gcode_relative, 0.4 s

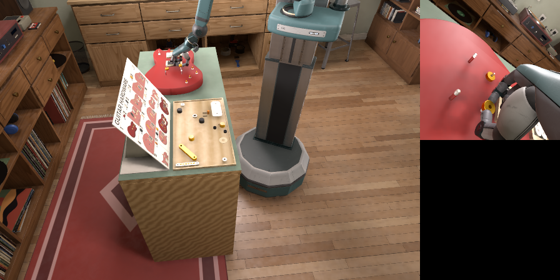R 222 -532 915, 0 0 -100, 27 -96 0, 7, tips 18 31 106, 18 62 108, 7 44 64. Base. Camera 1381 177 1728, -63 -30 -72, -41 91 -2

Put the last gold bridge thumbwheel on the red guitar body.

G91 G1 X0.2 Y-0.1 Z-11.6 A0.4 B-0.1 C-0.1 S2.8
